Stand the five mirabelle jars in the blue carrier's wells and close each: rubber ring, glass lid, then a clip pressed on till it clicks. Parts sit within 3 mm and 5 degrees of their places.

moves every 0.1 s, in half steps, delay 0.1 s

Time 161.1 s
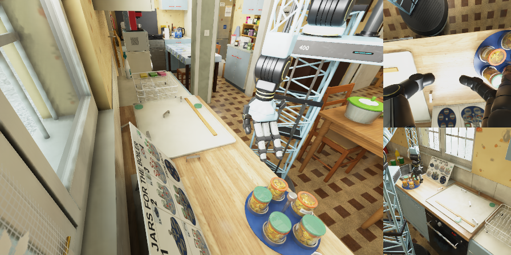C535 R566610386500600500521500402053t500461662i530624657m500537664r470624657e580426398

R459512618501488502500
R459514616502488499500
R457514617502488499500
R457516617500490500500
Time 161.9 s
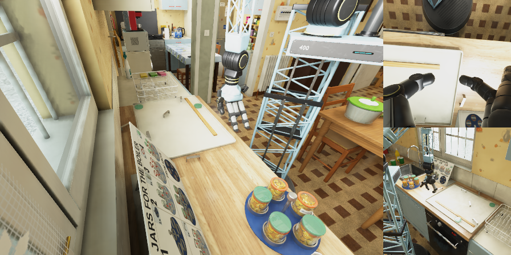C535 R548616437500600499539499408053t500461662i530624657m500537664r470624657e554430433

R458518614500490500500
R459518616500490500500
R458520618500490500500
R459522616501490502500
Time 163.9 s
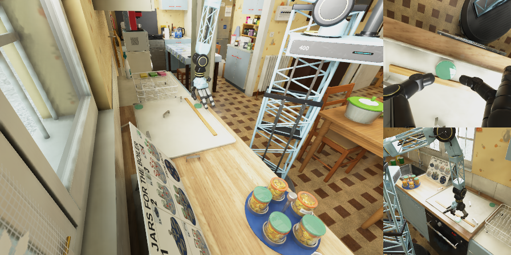C535 R519638524500600500557500418053t500461662i530624657m500537664r470624657e549456526

R500536504
R500540504
R498530501
R499516498
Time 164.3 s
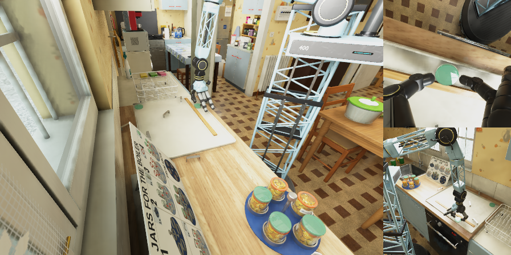C535 R518644524500600500557500418053t500461662i530624657m500537664r470624657e548461526

R502508499
hold
R500502500
hold
Rm500499500
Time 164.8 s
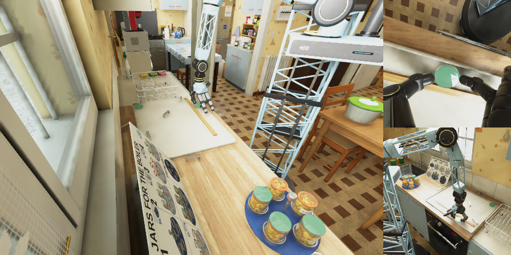C535 R518646524500600500557500418053t500461662i530624657m500537664r470624657e546464526

Rt500503500i500498501m500495499r500498502
Ri500495504m500494498r500494505
R500498500t500503499i500493506r500493506
Rt500503499i500492506r500492506
R500498500i500492506r500492506
R500498500t500503499i500493505r500492506
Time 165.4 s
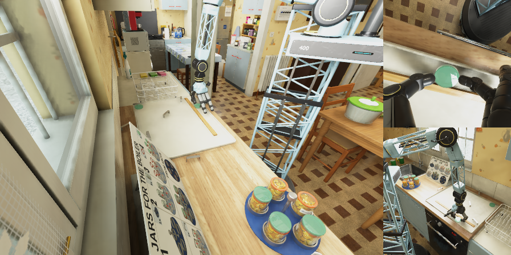C535 R518646524500600500557500418049t500462661i530618663m500535663r470618663e546464526

R500496500i500494504r500493505
R500496500t500502499m500497499
R500492500i500497502m500497498
R502486499t500503499i500496502m500496498r500497502
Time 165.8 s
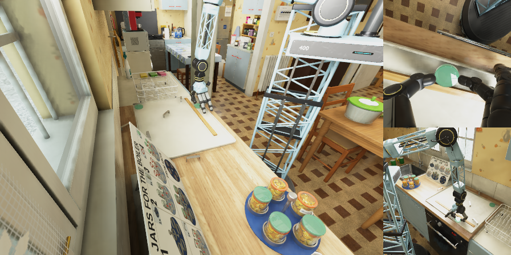C535 R518645524500600500557500418047t500463661i530610668m500534662r470609669e547463526

R502476499i500494503m500495498r500495503
R502470499t500505498i500493504m500494498r500494503
R500478500i500493504r500494503
Ri500493504r500493503
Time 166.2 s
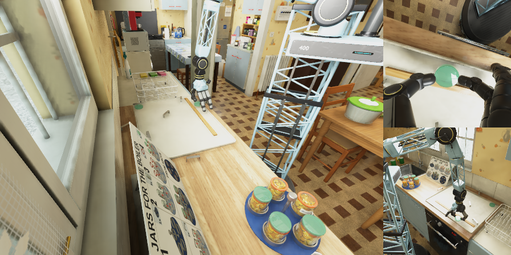C535 R518641524500600500557500418047t500463660i530604671m500534662r470605671e548459526

Ri500494503r500493503
R500500500r500494503
R503496497i500497501
R509480485
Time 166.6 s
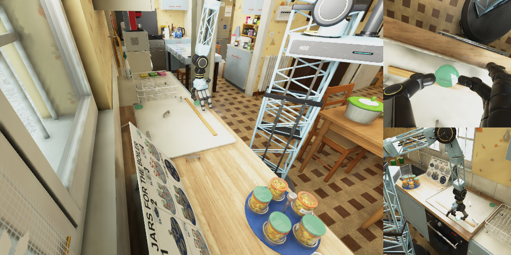C535 R518640524500600500557500418047t500463660i530597675m500534662r470597675e549458526

R515466467
R528464437
R542470408
R545476398
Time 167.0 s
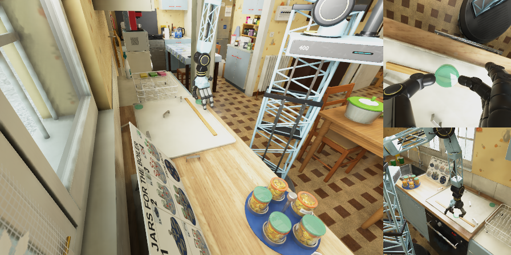C535 R522634517499600500557500418047t500463660i530595676m500534662r470595676e548451519

R544480399
R544482403
R545484402499502498500
R545484400
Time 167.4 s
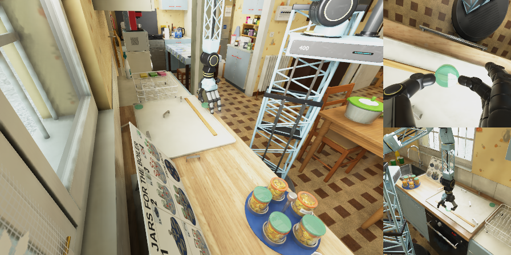C535 R531630495499600500557500418047t500463660i530595676m500534662r470595676e542445493

R547486397502502499500e498484380
R549486392e504486375
R553484381e513486366
R554484378e521486369
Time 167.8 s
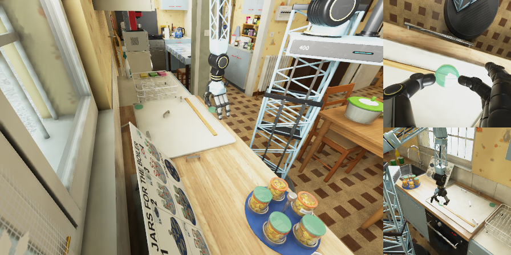C535 R540627473499600500556500417047t500463660i530595676m500534662r470595676e541441468

R554486383499502498500e528488375
R553488385e534490379
R552488384e542488386
R551488382500502500500e549488392
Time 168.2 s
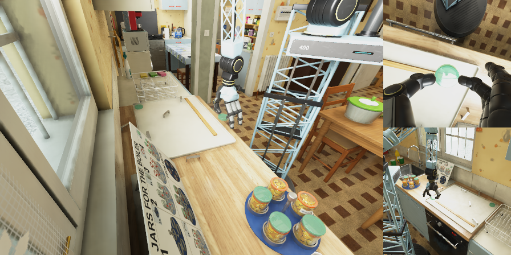C535 R551624447500600500554500416047t500463660i530595676m500534662r470595676e547438439

R554488383e555488395
R554488383e562488399
R551488382e566488404
R551490382500502500500e571488410
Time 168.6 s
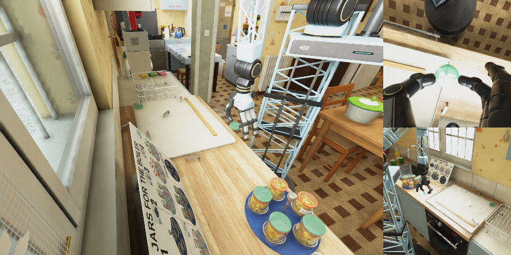C535 R562621422500600500554500416047t500463660i530595676m500534662r470595676e559436415

R551490382
R552490384
R551490382500502500500
R552492384
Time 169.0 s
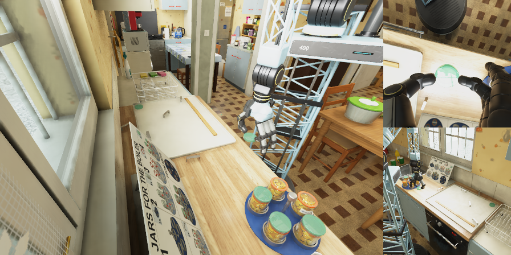C535 R573619396500600500553500415047t500463660i530595676m500534662r470595676e575433396

R551492382
R551492382
R551494382497502499500
R552494384
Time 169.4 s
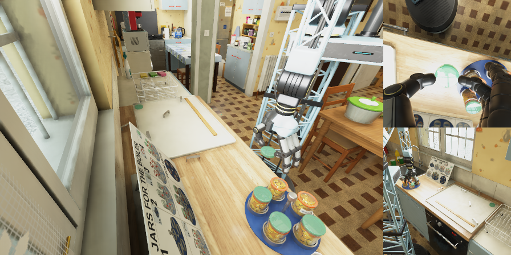C535 R584617370500600501552501414047t500463660i530595676m500534662r470595676e593432381

R552496384500502500500
R552498384
R549504392
R539506407
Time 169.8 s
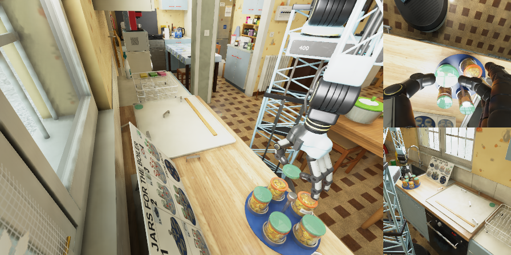C535 R595616345500600501550500414047t500463660i530595676m500534662r470595676e610435371

R526512433
R518516459
R509514481
R502508495
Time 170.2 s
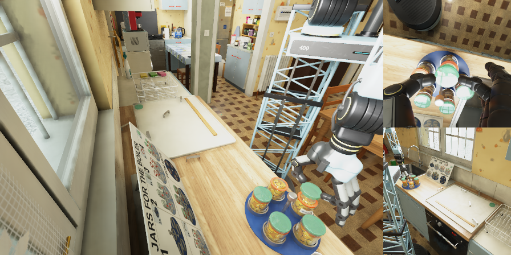C535 R601619329500600501550501414047t500463660i530595676m500534662r470595676e619440364

hold
hold
hold
R500512500
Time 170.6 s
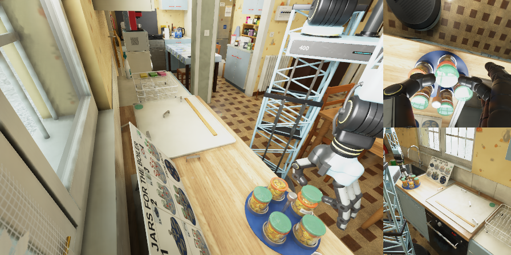C535 R602620329500600500550500414047t500463660i530595676m500534662r470595676e619441364

R498524501
R498528501
R500522500
R501518502
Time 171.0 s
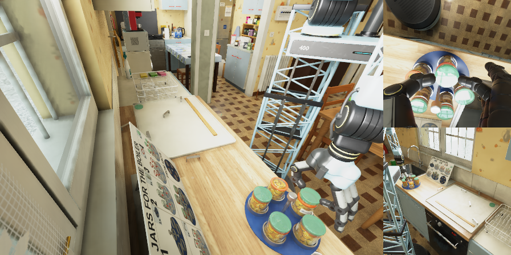C535 R601624328500600500550500414047t500463660i530595676m500534662r470595676e618444362

R500512500t500504498m500495498
R498502501t500501499m500498499
R498496501t500500501m500500501
R500496500m500501502
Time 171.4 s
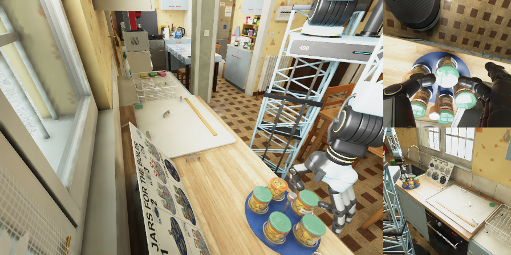C535 R602626329500600500550500414048t500463660i530595676m500534662r470595676e617446361

Rt500499501m500501503
R500498500t500499502m500502503
Rt500498503i500507497r500507497e507500497
Rt500498502i500516492m500502501r500516491
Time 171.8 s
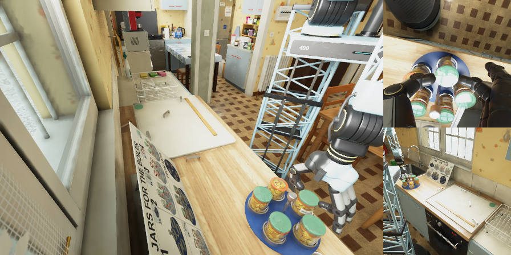C535 R602626328500600500550500414050t500463661i530595676m500535665r470595676e617446361

Rt500498501i500517491r500517490
R500498500i500516490r500516490
R500484500i500514489m500501500r500514490
R500466504i500511491m500501500r500511491
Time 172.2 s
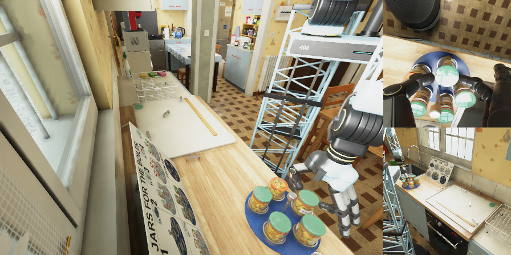C535 R601626328500600500550500414054t500460664i530612667m500537665r470612666e618446361

R495450518i500508493r500507494
R484444538500502500500t500501498r500505496
R460452567500506500500m500499498
R440468594499508503500
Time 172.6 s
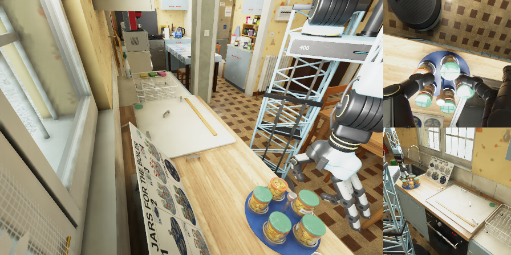C535 R600616332500600500550500413054t500460663i530623658m500538665r470624657e618437366

R428482606499508503500
R424490608499510503500
R422496604499510503500
R421500602499512503500
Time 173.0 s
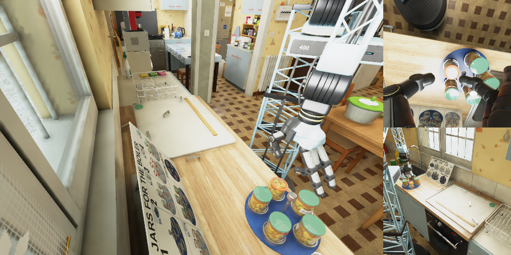C535 R586611354498600498544500410052t500461662i530624657m500536664r470625657e604429377

R419502601499512503500
R417504602497514503500
R418504599498514505500
R418506599498514505500
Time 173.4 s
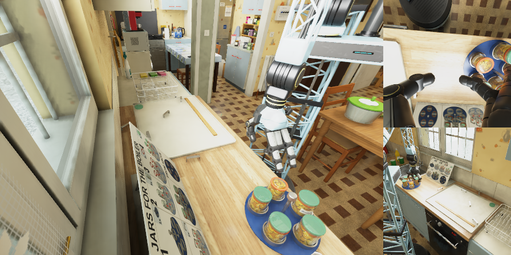C535 R569612376495600497536499407052t500461662i530624657m500536663r470625657e586428391

R417506597498514505500
R415508598498516505500
R414508596498516505500
R416510596498516505500
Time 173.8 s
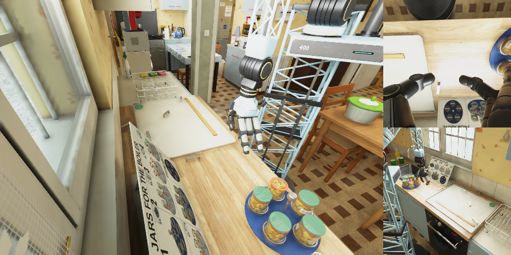C535 R551613397491600496526498403052t500461662i530624657m500536663r470625657e570429407

R415510594498518505500
R414510595499518507500
R411510594499518507500e448516588
R413512593499516507500e451518591
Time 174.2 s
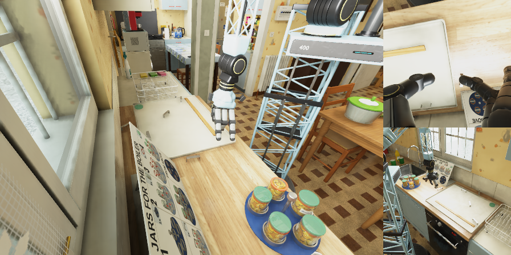C535 R532615418487599496513498401052t500461662i530624657m500536663r470625657e557431424

R411512594499516507500e458520585
R412512591499518507500e462520581
R411512589499518507500e466522579
R409512590499516507500e469524576
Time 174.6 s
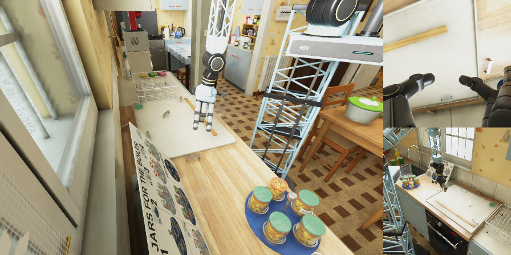C535 R513618438482598497501497400052t500461662i530624657m500536663r470625657e548436444

R409514590499516507500
R407512589499518507500
R408514588501516506500
R406514587501516506500
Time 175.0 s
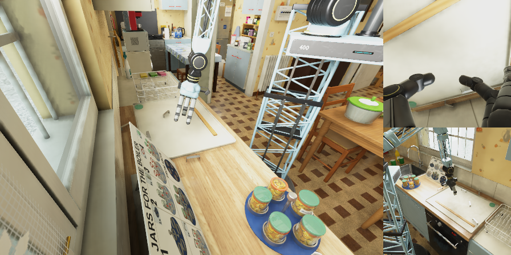C535 R494621458478597499488496401052t500461662i530624657m500536663r470625657e541442460

R407516585501516506500
R404514584501514506500
R404516584501514506500
R401516583499514507500
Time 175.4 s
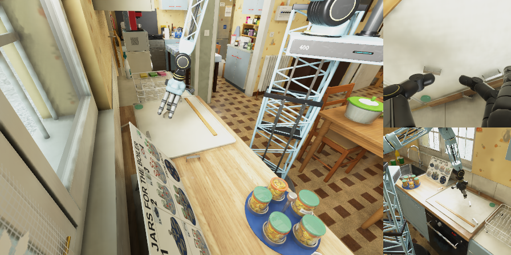C535 R474624477474597502477496403052t500461662i530624657m500536663r470625657e537450472

R401516581501512506500
R400516579501512506500
R398518575501512506500
R396520572501510506500
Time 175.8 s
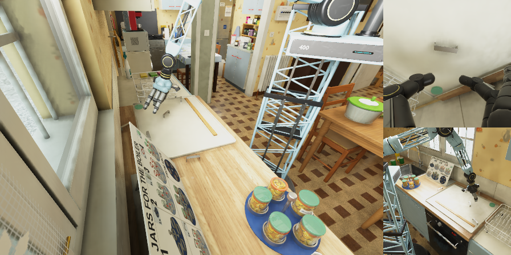C535 R453628495472596505468496405052t500461662i530624657m500536663r470625657e533463484

R397520567503508505500e485586525
R399520562503506505500e486594517
R405520548500506504500
R416520537500504504500
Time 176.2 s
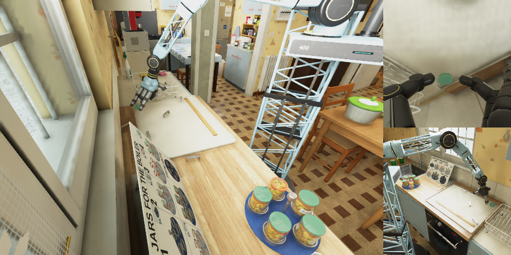C535 R431632510470595508462496408052t500461662i530624657m500536663r470625657e530482490

R431520523
R450520510
R470516501
R487510500
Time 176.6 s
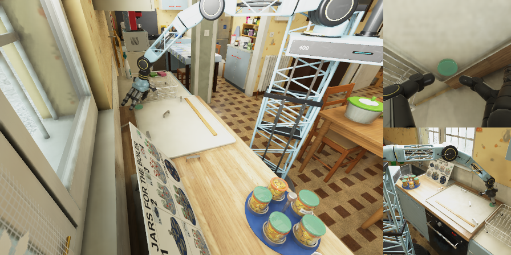C535 R416636517469595508460495408052t500461662i530624657m500536663r470625657e529502493

R497504499
hold
hold
hold
